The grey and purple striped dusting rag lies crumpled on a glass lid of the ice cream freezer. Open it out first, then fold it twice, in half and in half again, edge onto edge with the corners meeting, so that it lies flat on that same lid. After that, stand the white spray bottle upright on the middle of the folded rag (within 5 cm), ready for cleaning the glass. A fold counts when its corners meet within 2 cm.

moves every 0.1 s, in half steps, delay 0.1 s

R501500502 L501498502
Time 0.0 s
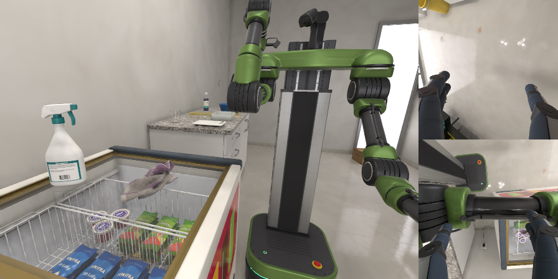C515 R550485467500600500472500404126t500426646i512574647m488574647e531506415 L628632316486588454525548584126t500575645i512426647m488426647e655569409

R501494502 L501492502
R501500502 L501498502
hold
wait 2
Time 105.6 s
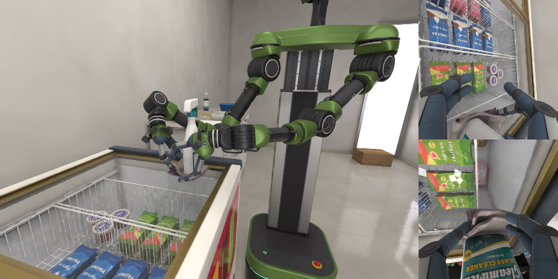C515 R467568430536593506513488598059t500461645i512537646m488537646e518553478 L475563395428569488432436536055t500536646i512465646m488464646e604530435

R505492506
hold
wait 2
R504496498
R504492494
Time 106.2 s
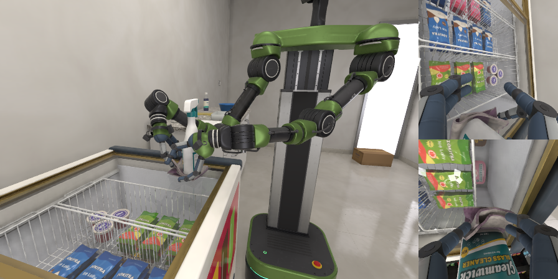C515 R467567430537593506513488598059t500461645i512537646m488537646e518553478 L475563395428569488432436536055t500536646i512465646m488464646e604530435

R504490489
R504488489
R503492492
hold
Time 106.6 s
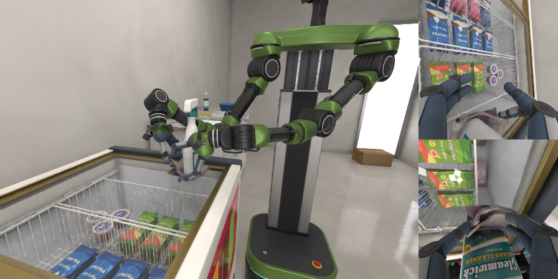C515 R467566429537593506513488598059t500461645i512537646m488537646e517552477 L475563395428569488432436536055t500536646i512465646m488464646e604530435

hold
hold
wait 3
R503500501t500504500i500496500m500496500
R504504498t500505500i500495500m500495500
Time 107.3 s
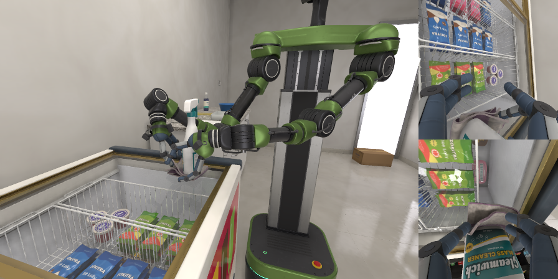C515 R467566428537593506513488598058t500462645i512537646m488537646e517552477 L475563395428569488432436536055t500536646i512465646m488464646e604530435

R503506496
R502506495t500505500i500495500m500495500
R502502495t500505500i500495500m500495500
R502500495
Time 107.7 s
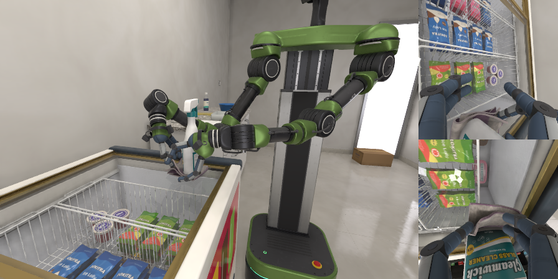C515 R467567427537593506513488598046t500468645i512531646m488531646e518552476 L475563395428569488432436536055t500536646i512465646m488464646e604530435

R502498495t500504500i500495500m500495500
R502498495t500504500i500495500m500495500
R502498495t500504500
R502500495t500504500i500496500m500496500
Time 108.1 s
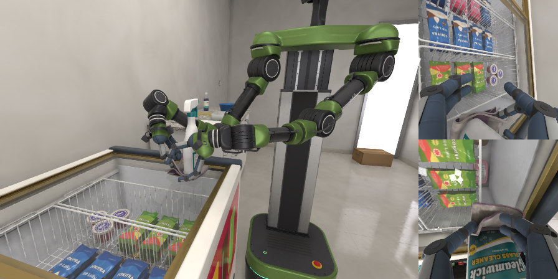C515 R467567426537593506513488598036t500472645i512526646m488526646e518552476 L475563395428569488432436536055t500536646i512465646m488464646e604530435

R502500495t500504500i500496500m500496500
R502498495t500504500i500496500m500496500
R502498495t500504500i500496500m500496500
R501498493t500504500i500496500m500496500
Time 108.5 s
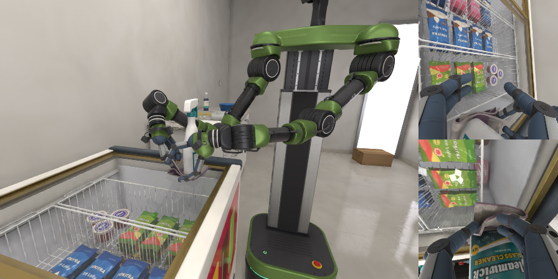C515 R467567425537593506513488598028t500477645i512522646m488522646e517552475 L475563395428569488432436536055t500536646i512465646m488464646e604530435

Rt500504500i500496500m500496500
R501498493t500504500i500496500m500496500
R501498493t500504500i500496500m500496500
R501498493t500504500i500496500m500496500
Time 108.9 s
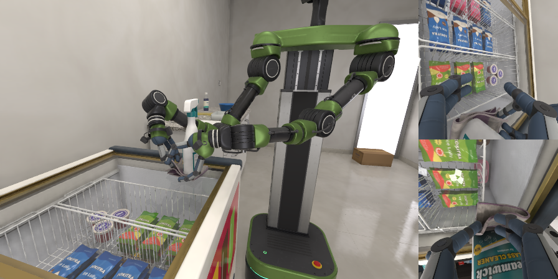C515 R467567424537593506513488598019t500481645i512517646m488517646e517551475 L475563395428569488432436536055t500536646i512465646m488464646e604530435

R502498495t500504500i500496500m500496500
R502498495t500504500i500496500m500496500
R502498495t500504500i500496500m500496500
R500498496t500504500i500496500m500496500
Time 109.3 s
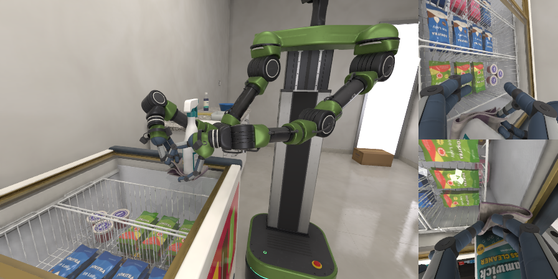C515 R467567422537593506513488598010t500486645i512513646m488513646e517551474 L475563395428569488432436536055t500536646i512465646m488464646e604530435

R501498497t500504500i500496500m500496500
Rt500504500i500496500m500496500
Rt500504500i500495500m500496500
Rt500504500i500495500m500495500
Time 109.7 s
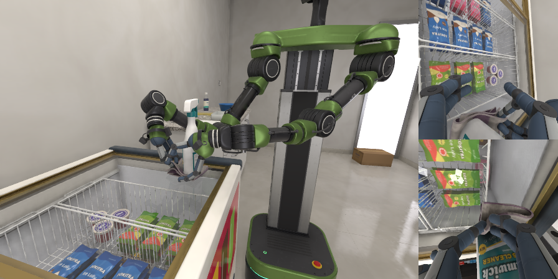C515 R467567422537593506513488598001t500491645i512509647m488509646e517551474 L475563395428569488432436536055t500536646i512465646m488464646e604530435

Rt500504500i500495500m500495500
Rt500505500i500495500m500495500
Rt500506500i500494500m500494500
Rt500502499i500495499m500496499 L507490501t500498500i500502500m500503500
Rt500515492i500487494m500487494 L522460494t500493499i500505500m500505500
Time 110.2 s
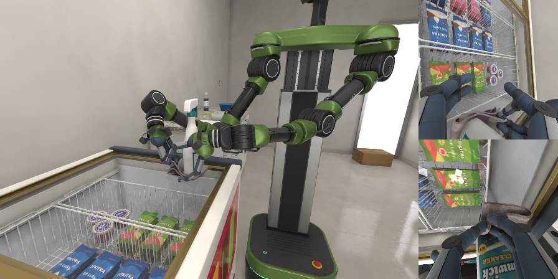C515 R467567422537593506513488598000t500492647i512507648m488507648e517551474 L475563395428569488432436536055t500536646i512465646m488464646e604530435

Rt500528484i500477488m500477488 L540422486t500498500i500502500m500503500
Rt500535476i500471483m500471483 L551394481499500498500t500491498i500507499m500506499
L553384482498498492500t500502500i500499500m500500501
R503498501 L545382492496496482500m500499500
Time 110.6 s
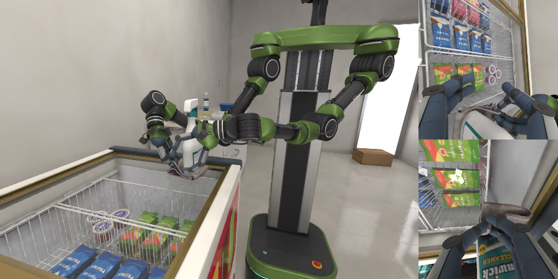C515 R467567422537593506513488598000t500494646i512504647m488505647e517551474 L481550392429569488432436536044t500530645i512470646m488469646e608534434

L536380501494494472500
L525386510492494464500m500499500
L518394516490492460500
L514400520489492459500
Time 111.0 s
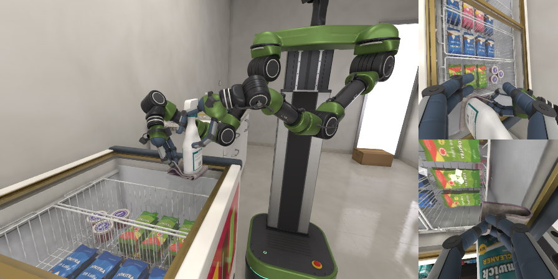C515 R467568422537593506513488598000t500494645i512504647m488505647e517551474 L487530392442579483421450536050t500534645i512467646m488467646e603526433

L514400520489490459500
L513402523490492456500
L513402523490492456500
L511402532489492457500
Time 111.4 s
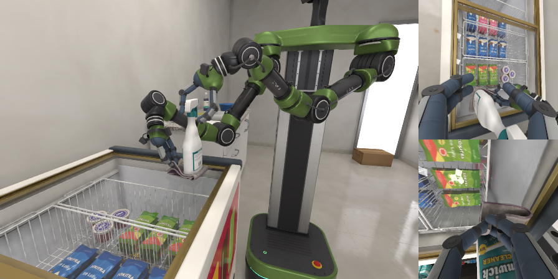C515 R467568422537593506513488598000t500494645i512504647m488505647e517551474 L489514395464590475410474534050t500534645i512467646m488467647e592508435

L509406547490492460500
L502424574492494468500
L494444600494496478500
L487466619
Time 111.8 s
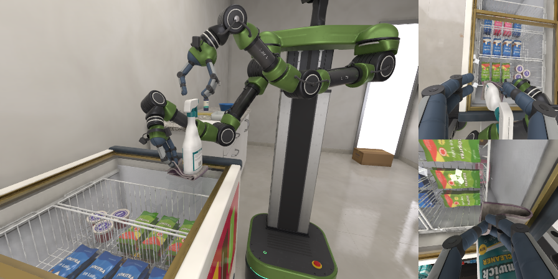C515 R467568422537593506513488598000t500494645i512504647m488505647e517551474 L490499404486594469405496531050t500534645i512467646m488467647e585491442

L482482623
L483508614
L486526597
L494526562
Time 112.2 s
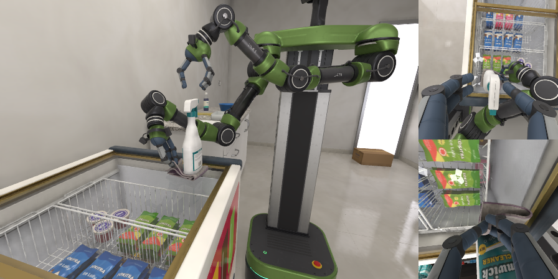C515 R467568422537593506513488598000t500494645i512504647m488505647e517551474 L487497424489594468405500530050t500534645i512467646m488467647e582492453

L498514529
hold
L503500501500500500500
hold
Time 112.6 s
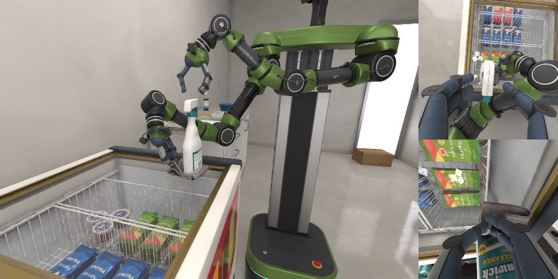C515 R467568422537593506513488598000t500494645i512504647m488505647e517551474 L486500430489594468405500530050t500534645i512467646m488467647e582493455

L503502501
L500522496
L498546486
L496552482
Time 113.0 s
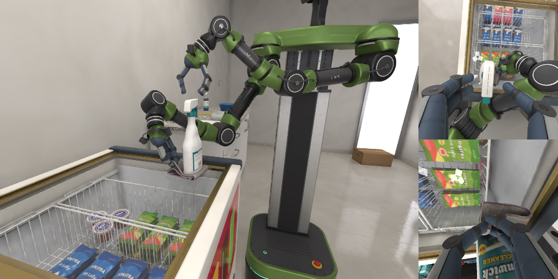C515 R467567422537593506513488598000t500494645i512504647m488505647e517551474 L486504429489594468405500530050t500534645i512467646m488467647e582495455

L497546484
L499536489
L501530493
L500516496
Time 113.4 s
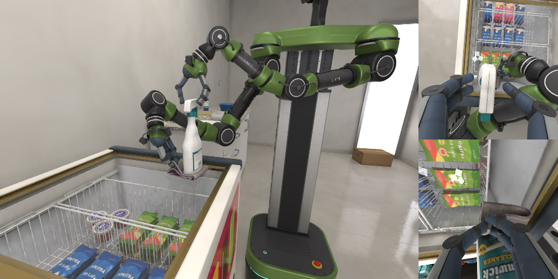C515 R467568422537593506513488598000t500494645i512504647m488505647e517551474 L485511426489594468405500530050t500534645i512467646m488467647e583498454

hold
hold
hold
L505498502t500496500i500504500m500504500
Li500505500m500505500
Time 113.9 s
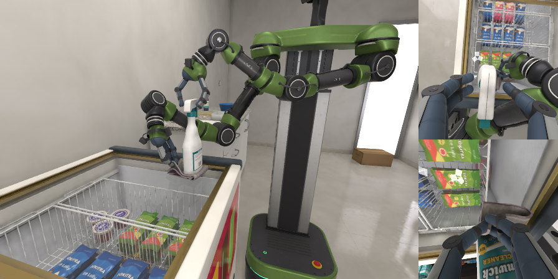C515 R467568422537593506513488598000t500494645i512504647m488505647e517551474 L484512426489594468405500530049t500534645i512467646m488467647e583499453

Lt500496500m500505500
Lt500496500i500505500m500505500
Lt500496500i500505500m500505500
Lt500496500m500505500
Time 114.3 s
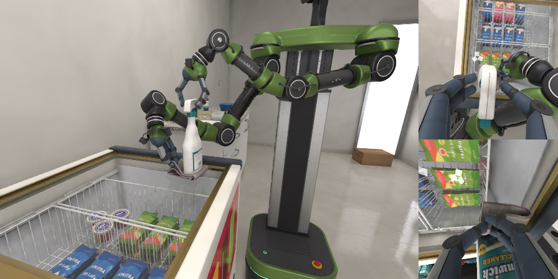C515 R467568422537593506513488598000t500494645i512504647m488505647e517551474 L485512426489594468405500530038t500529645i512473646m488474647e583499453

Lt500496500i500504500m500505500
Lt500496500i500504500m500505500
Lt500496500i500504500m500505500
Lt500496500i500504500m500505500
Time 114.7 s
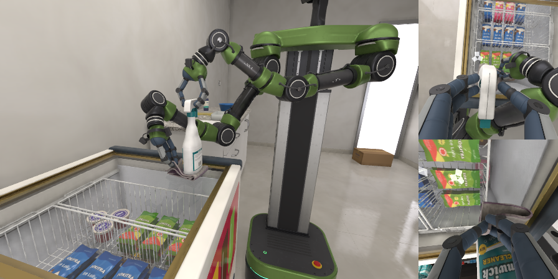C515 R467568422537593506513488598000t500494645i512504647m488505647e517551474 L485512426489594468405500530028t500524645i512478646m488479647e583499453

Lt500496500i500504500m500505500
Lt500496500i500504500m500505500
Lt500496500i500504500m500502500
Lt500501500i500504500m500500499
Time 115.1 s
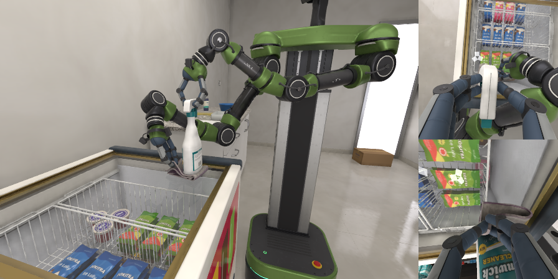C515 R467568422537593506513488598000t500494645i512504647m488505647e517551474 L485512426489594468405500530022t500522646i512483647m488482647e583499453

Lt500499500i500501500m500502499
Lt500487495i500509497m500511496
Lt500474489i500517493m500520493
Lt500467482i500524488m500526488
Lt500469483m500526488
Li500524489
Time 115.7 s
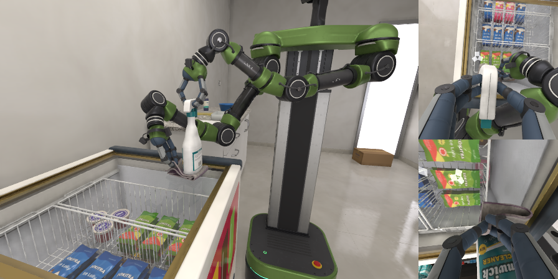C515 R467568422537593506513488598000t500494645i512504647m488505647e517551474 L485512426490594468405500530018t500518644i512484646m488483646e583499453

Lm500527488
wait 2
L503486501
L503472501
L507456501
L511444499
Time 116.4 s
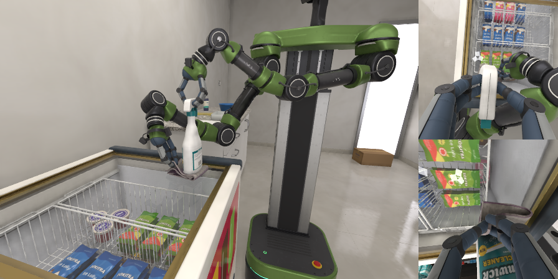C515 R466568422537593506513488598000t500494645i512504647m488505647e517551474 L485511425490594468405500530018t500518644i512484646m488483646e583497453

L517436499
L522434499
R500498504 L520452500t500472485i500526488m500528487
R494498507
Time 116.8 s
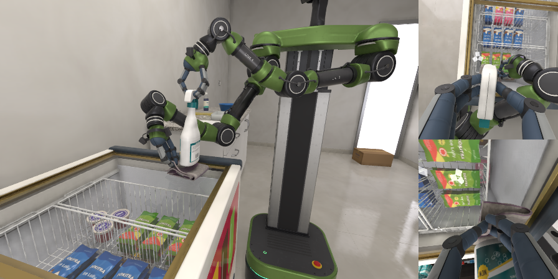C515 R466568422537593506513488598000t500494645i512504647m488505647e517551474 L487501425489594468405500530018t500517644i512483646m488483647e582493452

R492498511
R490498511 L504492503
R490498511
R492496511
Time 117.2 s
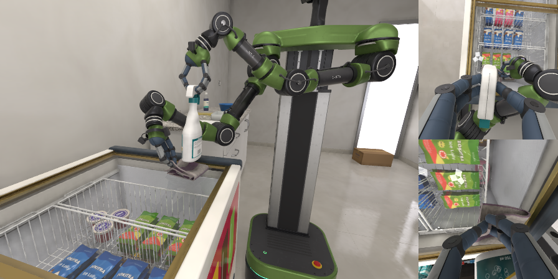C515 R465568423537593506513488598000t500494645i512504647m488505647e516550474 L487500425490594468405500530018t500518644i512483646m488483647e582493452

R492496511
R492496511
hold
hold
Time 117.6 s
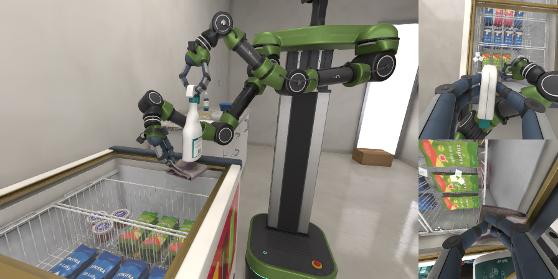C515 R463568425537593506513488598000t500494645i512504647m488505647e515550475 L487500425490594468405500530018t500518644i512483646m488483647e582493452

R501498502
hold
hold
hold
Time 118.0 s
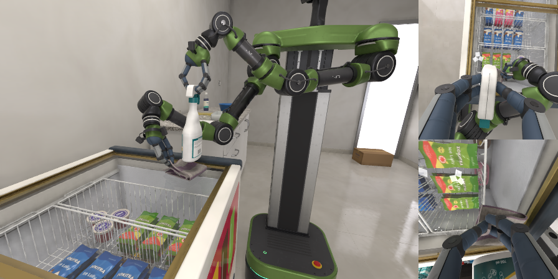C515 R462568425537593506513488598000t500494645i512504647m488505647e514550475 L487500425490594468405500530018t500518644i512483646m488483647e582493452

hold
L508496470
L510500436
L512502408
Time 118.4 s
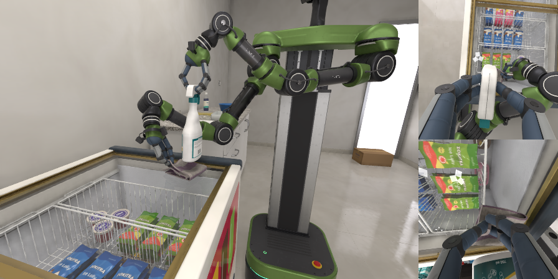C515 R462568425537593506513488598000t500494645i512504647m488505647e514550475 L487500422490594468405500530018t500518644i512483647m488483647e583493450

L511502402
L511500402
L511500406
L512502408t500472486i500526487m500528485
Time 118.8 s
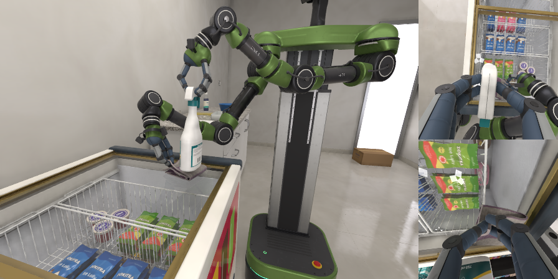C515 R462568425537593506513488598000t500494645i512504647m488505647e514550475 L488502404490594468405500530018t500518644i512483647m488483647e585488441

L512504408
L511520415
L511536429
L508550456
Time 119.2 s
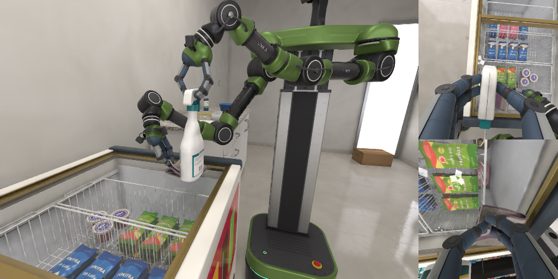C515 R462568425537593506513488598000t500494645i512504647m488505647e514550475 L489505389490594468405500530018t500518644i512483646m488483646e587482433

L506548480
L505542497
L505530502
L505516502
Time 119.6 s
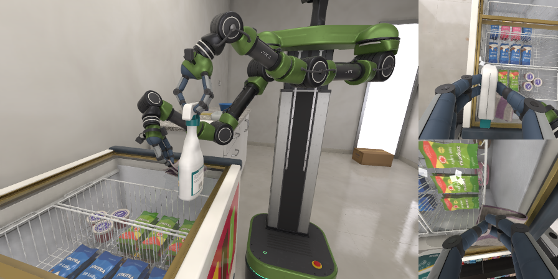C515 R462568425537593506513488598000t500494645i512504647m488505647e514550475 L489514384490594468405500530018t500518644i512484646m488484646e588487432

hold
hold
hold
hold
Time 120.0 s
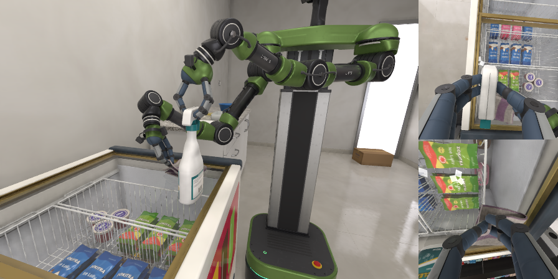C515 R462568425537593506513488598000t500494645i512504647m488505647e514550475 L489516384489594468405500530018t500518644i512484646m488484646e588487432

L506502504t500485494i500513494m500515494
Lt500501500i500501500m500501500
Lt500501500i500499500m500499500
Lt500502500i500497500m500497500
Lt500502500i500496500m500496500
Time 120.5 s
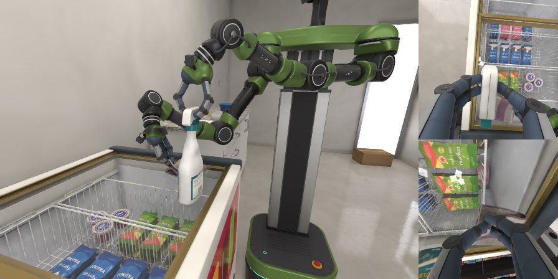C515 R462568425537593506513488598000t500494645i512504647m488505647e514550475 L489516384489594467405500530022t500521645i512482647m488482647e588488432

Lt500508500i500490500m500490500
Lt500516500i500486500m500486500
Lt500517500
Lt500509501i500493500
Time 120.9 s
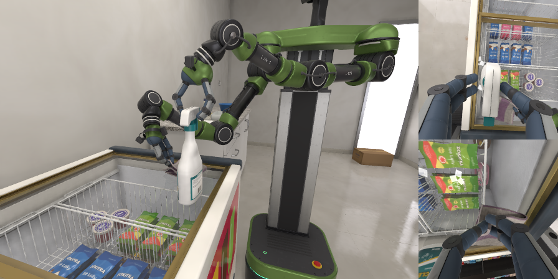C515 R462568425537593506513488598000t500494645i512504647m488505647e514550475 L489516384489594468405500530047t500534645i512470647m488470647e588488432

Lt500501501
Lt500497501
Lt500497500
L504490505
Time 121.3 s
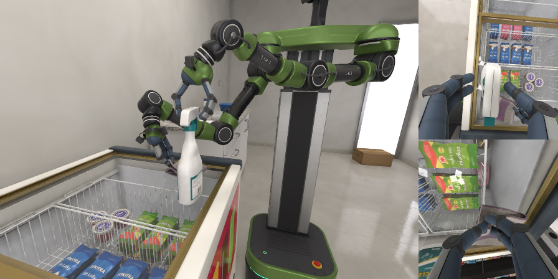C515 R462568425537593506513488598000t500494645i512504647m488505647e514550475 L489516384489594468405500530051t500535646i512468647m488467647e588488432

L507478510
L508460518
L512442525
L516436548
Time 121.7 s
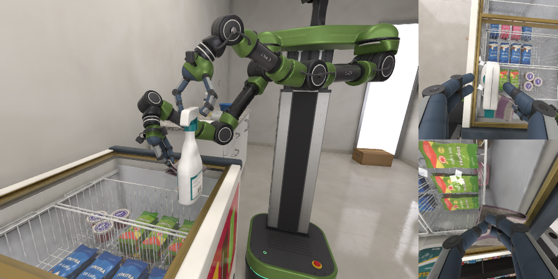C515 R462568425537593506513488598000t500494645i512504647m488505647e514550475 L490511386489594468405500530050t500534646i512468647m488467647e588487432

L524444579
L531466609
L533486623499500498500
L532514620494506496500
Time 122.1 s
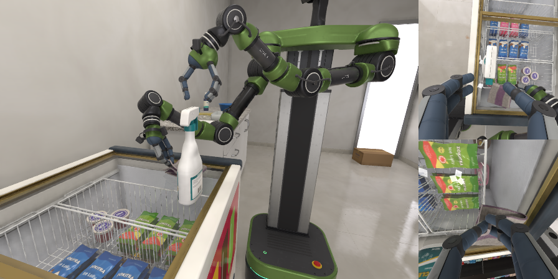C515 R462568425537593506513488598000t500494645i512504647m488505647e514550475 L494504401489594467405499531050t500534646i512468647m488467647e587497440

L527548604484516494500
L521578583476524491500
L515596559472528491500
L509604542471530489500
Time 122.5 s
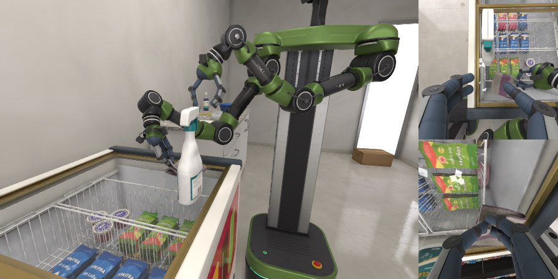C515 R462568425537593506513488598000t500494645i512504647m488505647e514550475 L498515417488590458409507541050t500534645i512468647m488467647e589514450

L505608533469532490500
L499612521472528491500
L487618501480522494500
L476618478488514497500
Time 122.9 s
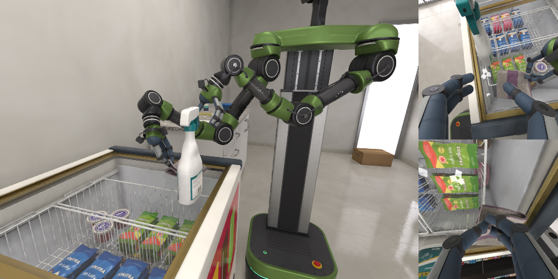C515 R462568425537593506513488598000t500494645i512504647m488505647e514550475 L497534420484582445418520554050t500534645i512468647m488467647e595527456

L466618461
L465610448
L471600443
L480582448
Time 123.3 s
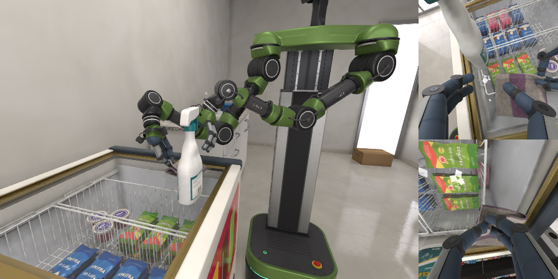C515 R462568425537593506513488598000t500494645i512504647m488505647e514550475 L491554412483581444420522556050t500534645i512468647m488467647e596528453

L488562459
L494538472
hold
hold
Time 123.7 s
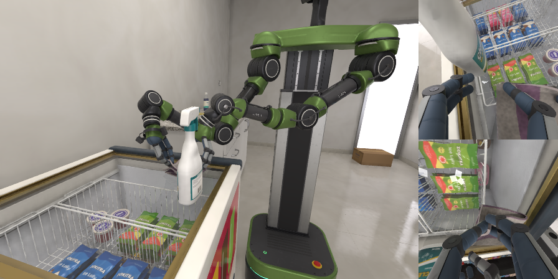C515 R462568425537593506513488598000t500494645i512504647m488505647e514550475 L489563406483581444420522556050t500534645i512468647m488467647e596526450

L503500501
hold
hold
L504502503502486504500
